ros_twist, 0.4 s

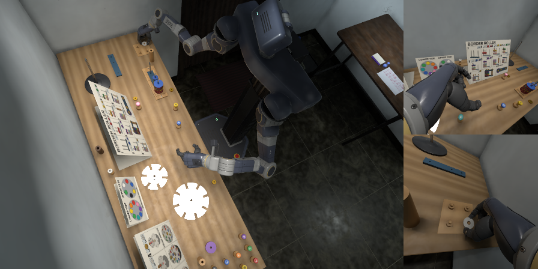R 333 -689 20, 9 15 -98, 92 -39 2, 14, tips 15 26 125, 15 67 125, 6 45 65, -10 42 58, -21 40 53. L 439 152 278, -10 -70 -71, -99 14 0, 43, tips 15 -7 124, 16 -86 125, 6 -43 74, -10 -40 66, -21 -39 59. Base. Camera 656 430 1393, -26 -26 -93, -89 44 13

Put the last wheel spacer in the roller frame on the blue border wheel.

right_twist: {linear: {x: 0.008, y: 0.037, z: 0.138}, angular: {x: 0.00, y: 0.00, z: 0.30}}
right_gripper: {position: 0.000}
right_thumb: {thumb_x: 0.000, thumb_y: 0.000, thumb_z: 0.000}
right_index: {index_x: 0.000, index_y: 0.000, index_z: 0.000}
right_middle: {middle_x: 0.000, middle_y: 0.000, middle_z: 0.000}
right_ring: {ring_x: 0.000, ring_y: 0.000, ring_z: 0.000}
right_little: {little_x: 0.000, little_y: 0.000, little_z: 0.000}
left_twist: {linear: {x: 0.012, y: 0.138, z: -0.036}, angular: {x: 0.09, y: 0.01, z: 0.45}}
left_gripper: {position: 0.043}
left_thumb: {thumb_x: 0.000, thumb_y: 0.000, thumb_z: 0.000}
left_index: {index_x: 0.000, index_y: 0.000, index_z: 0.000}
left_middle: {middle_x: 0.000, middle_y: 0.000, middle_z: 0.000}
left_ring: {ring_x: 0.000, ring_y: 0.000, ring_z: 0.000}
left_little: {little_x: 0.000, little_y: 0.000, little_z: 0.000}
cmd_vel: {linear: {x: 0.000, y: 0.000}, angular: {z: 0.000}}
